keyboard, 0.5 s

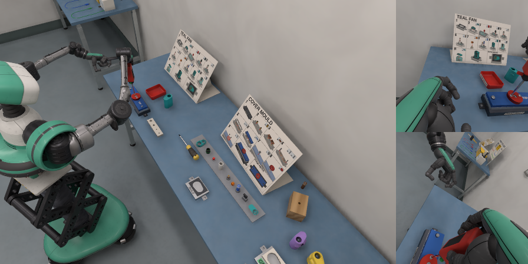R -396 1000 1259, 6 100 2, -33 0 94, 33, tips 23 23 124, 20 72 126, 3 70 125, -12 66 119, -28 88 110. L -574 1095 1400, 48 68 -56, -76 0 -65, 30, tips 16 -16 107, 16 -78 108, 6 -43 74, -10 -40 66, -22 -39 59. Base. Camera 1237, 1 77 63, 100 -1 0

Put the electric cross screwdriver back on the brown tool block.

R> d21 r31 s28 e4 x14 thumb -3 0 0
